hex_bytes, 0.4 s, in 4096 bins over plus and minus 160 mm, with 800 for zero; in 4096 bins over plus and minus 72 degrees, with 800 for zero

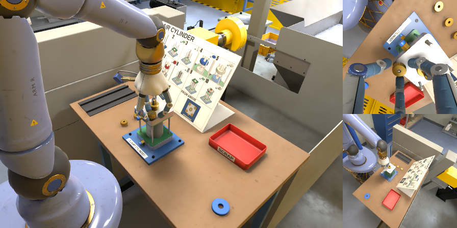R -46 482 588, 0 100 0, 57 0 82, 35, tips 0 -26 146, 22 13 146, -22 13 146. Base. Camera 646, 2 64 77, 100 -3 0

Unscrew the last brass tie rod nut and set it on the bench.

8037FC7FF800800800CD78008358007DF7EB80181D7EA801800800800
